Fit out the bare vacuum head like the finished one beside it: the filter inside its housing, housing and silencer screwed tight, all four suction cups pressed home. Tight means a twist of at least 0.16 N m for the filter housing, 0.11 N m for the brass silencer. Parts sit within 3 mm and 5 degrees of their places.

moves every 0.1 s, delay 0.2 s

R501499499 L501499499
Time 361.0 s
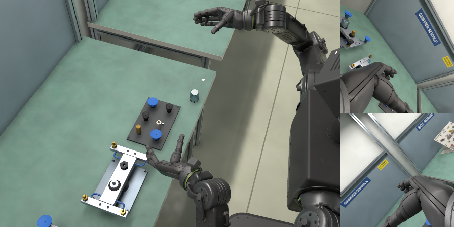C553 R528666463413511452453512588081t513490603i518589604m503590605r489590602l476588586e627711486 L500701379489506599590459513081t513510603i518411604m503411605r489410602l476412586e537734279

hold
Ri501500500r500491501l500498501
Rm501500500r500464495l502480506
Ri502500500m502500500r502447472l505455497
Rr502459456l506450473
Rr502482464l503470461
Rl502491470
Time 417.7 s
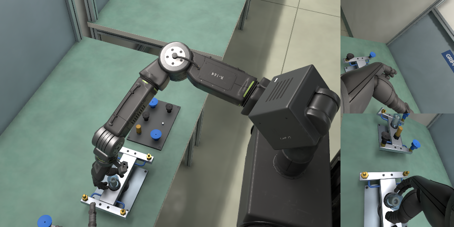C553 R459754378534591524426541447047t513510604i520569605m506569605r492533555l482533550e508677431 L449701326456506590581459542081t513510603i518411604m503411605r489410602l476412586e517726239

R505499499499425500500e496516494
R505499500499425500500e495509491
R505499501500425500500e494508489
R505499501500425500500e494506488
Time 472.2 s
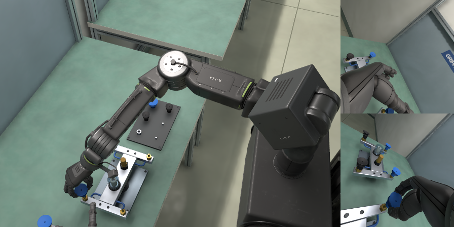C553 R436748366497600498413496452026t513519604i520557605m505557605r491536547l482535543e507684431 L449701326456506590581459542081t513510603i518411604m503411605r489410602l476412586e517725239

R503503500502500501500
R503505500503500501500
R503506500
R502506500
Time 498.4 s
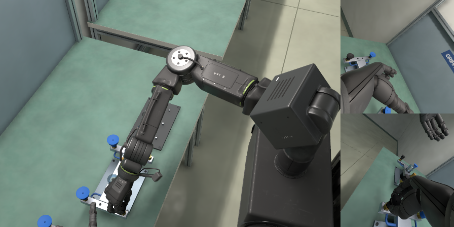C553 R468753355499600492436493424015t512525604i521550605m504553604r491536547l482535543e513689441 L449700326456506590581459542081t513510603i518411604m503411605r489410602l476412586e517725239

R501508500
R501503501
R501500501
R501497501
R501496501
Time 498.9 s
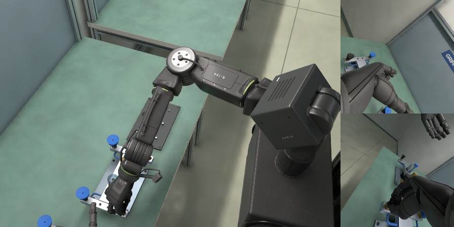C553 R468754355499600492436493424015t512525604i522551605m504553604r491536547l482535543e513689441 L449701326456506590581459542081t513510603i518411604m503411605r489410602l476412586e517725239

R501495501t503515496i497490497
hold
hold
hold
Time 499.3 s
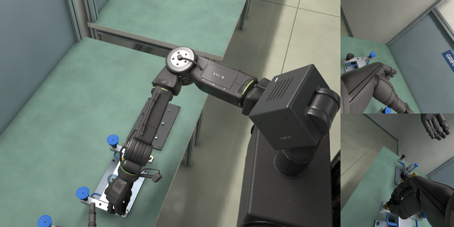C553 R468754355500600492436494424015t512525604i521551606m504553605r491536547l482535543e514689441 L449701326456506590581459542081t513510603i518411604m503411605r489410602l476412586e517725239

Rt502512497i498492497m501495498
Rt500504499i499497499m500498499
Rt500499500i500501500m500501500
Ri500501500m499501500
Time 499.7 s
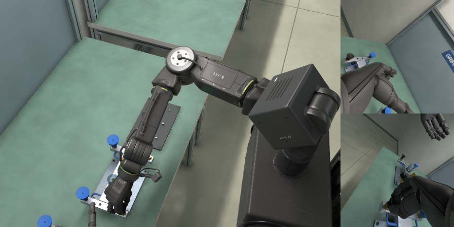C553 R468754355500600492436494424016t513524604i521551606m505553605r491536547l482535543e514689441 L449701326456506590581459542081t513510603i518411604m503411605r489410602l476412586e517725239

Rt500499500i500502500m500502500
Rt500499500i500502500m500502500
Rt500495499i500506499m500505499r500499501l500500501
Rt500489499i499514498m501512499r500499504l500500502
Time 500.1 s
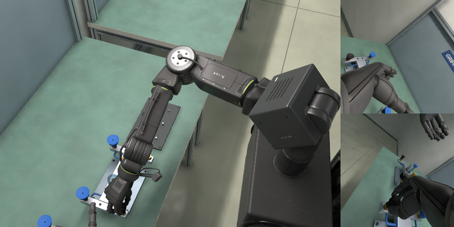C553 R468753355499600492436494424022t512521605i521555606m504556605r491536547l482535543e514689441 L449701326456506590581459542081t513510603i518411604m503411605r489410602l476412586e518725239

Rt500490500i499512499m501510500r500499503l500499503
Rt500495500i499507500m501505500r500498503l501498504
Rr500499504l500499502
Ri499499500l500500501
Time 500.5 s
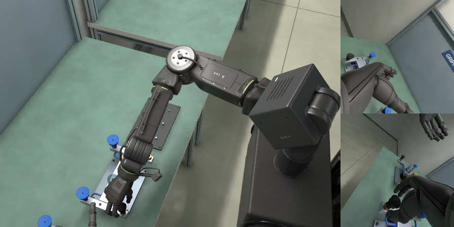C553 R468753355499600492436494424043t512511604i520567605m505567605r491534551l482534546e514689441 L449701326456506590581459542081t513510603i518411604m503411605r489410602l476412586e518725239

R502498500r500501503l500500501
R502487502500501500500r500500502
R502476507500502500500l500500501e504483507
R505471524500506500500l500500501e514478517
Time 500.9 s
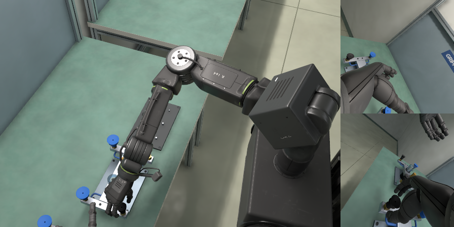C553 R468752355499600492436494424043t512512604i520566605m505567605r491534555l482533548e514688441 L449701326456506590581459542081t513510603i518411604m503411605r489410602l476412586e518725239

R508473542501510500500e527480531
R511481557501514500500l501500501e537486538
R513489565502516500500
R513496568502517499500
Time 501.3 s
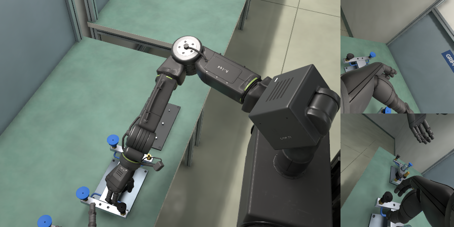C553 R469744365498600493429494430043t512512604i520566605m505567605r491534555l482533549e520682449 L449701326456506590581459542081t513510603i518411604m503411605r489410602l476412586e517725239

R513501569502517499500l500499501
R513505569502518499500
R514507569502518499500
R514509569502518499500e550502524
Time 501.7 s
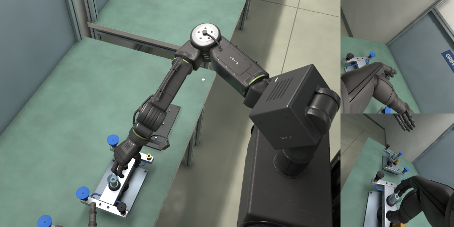C553 R472743387497600495417495444043t512512604i520566605m505567605r491534556l482533550e535682462 L449701326456506590581459542081t513510603i518411604m503411605r489410602l476412586e517725239

R514510569502517499500
R513511568502517499500
R513512568502517498500
R512513568501517498500
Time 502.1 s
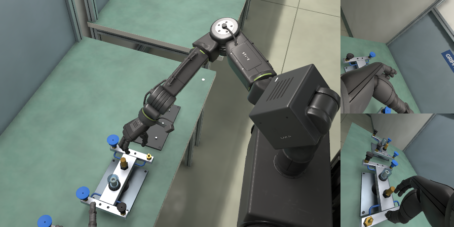C553 R476746409497600497408496461043t512512604i520566605m505567605r491534556l482532550e551683469 L449701326456506590581459542081t513510603i518411604m503411605r489410602l476412586e517725239

R513515567501517499500
R513516567502517499500
R513517566502517499500
R512519564502517499500
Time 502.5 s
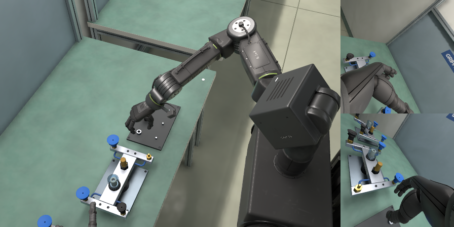C553 R479751430498600498402498478043t512512604i520566605m505567605r491534556l482532550e565686473 L449701326456506590581459542081t513510603i518411604m503411605r489410602l476412586e517725239

R511519559501515499500
R509520548501512499500
R507518536501509499500
R505513521501506499500
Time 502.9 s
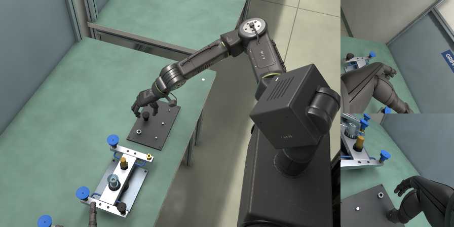C553 R482757450499600499400499495043t512512604i520566605m505567605r491534556l482532550e572687473 L449701326456506590581459543081t513510603i518411604m503411605r489410602l476412586e517725239

hold
R502502504
hold
hold
